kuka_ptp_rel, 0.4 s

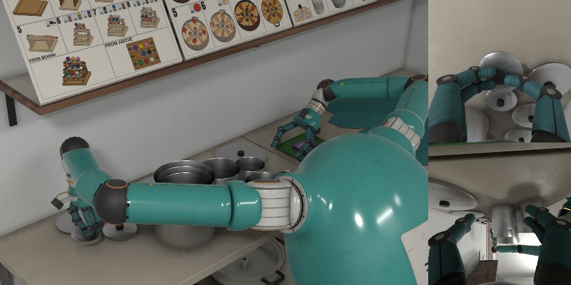R joints 66 94 -49 95 -34 65 2, 481 -289 72, 0 77 -64, -100 0 0, 87, tips 0 -52 145, 12 52 147, -12 52 147. L joints 98 83 -71 81 -82 89 21, 548 416 52, -8 0 -100, 100 -1 -8, 12, tips 0 16 129, 12 -14 130, -12 -13 131. Torso joints 369. Base. Camera -751 1185 1110, 64 -60 -47, -68 -73 1

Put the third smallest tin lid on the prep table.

R: PTP_REL {A1 0.02, A2 -0.06, A3 0.00, A4 -0.10, A5 -0.01, A6 0.06, A7 -0.01}
R: GRIP(86.8)
L: PTP_REL {A1 -2.39, A2 -2.46, A3 -0.60, A4 -2.96, A5 -1.17, A6 -2.87, A7 -1.31}
L: GRIP(0.1)
